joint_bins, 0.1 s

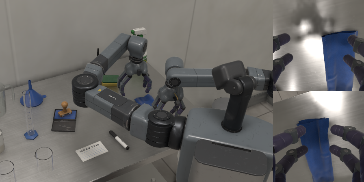R joints 99 -2 -95 99 99 -84 -21, 442 243 112, 0 0 -100, -51 86 0, 45, tips 22 -32 176, 22 32 176, -22 32 175, -22 -32 176. L joints 83 72 -83 83 -93 89 -47, 626 444 81, 2 1 -100, 52 -85 0, 108, tips 22 64 176, 22 -63 176, -22 -63 176, -22 63 177. Torso joints 653. Camera -986 135 1332, 78 14 -61, 23 -97 7

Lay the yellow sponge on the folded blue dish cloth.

130 135 131 135 130 125 132 77 128 128 128 128 128 128 128 128 128 128 128 128 128 128 129 122 127 128 119 188 128 128 128 128 128 128 128 128 128 128 128 128 128
